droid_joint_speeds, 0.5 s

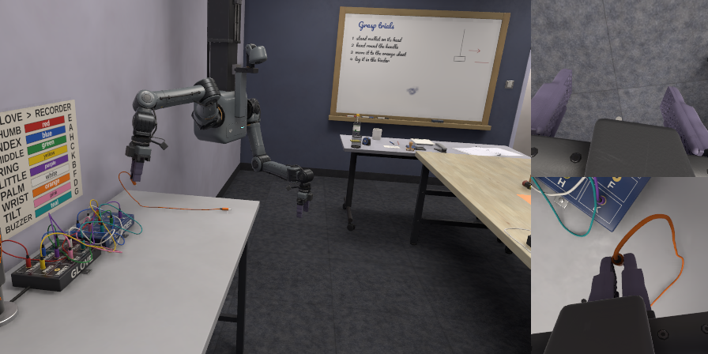R joints 130 43 81 74 66 31 -103, 121 -836 978, -9 -17 -98, -90 43 0, 11. L joints 16 -6 -24 80 7 -97 19, 489 49 614, 0 0 -100, 0 -100 0, 94. Torso joints 284. Base. Camera 1144 -1954 1436, -39 88 -29, 91 42 5

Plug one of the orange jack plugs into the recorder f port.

[-0.27, 0.13, 0.04, 0.12, -0.28, -0.66, -0.73, 1.00, 0.00, 0.00, 0.00, 0.00, 0.00, 0.00, 0.00, 0.00, -0.001, 0.000, 0.000, 0.000]
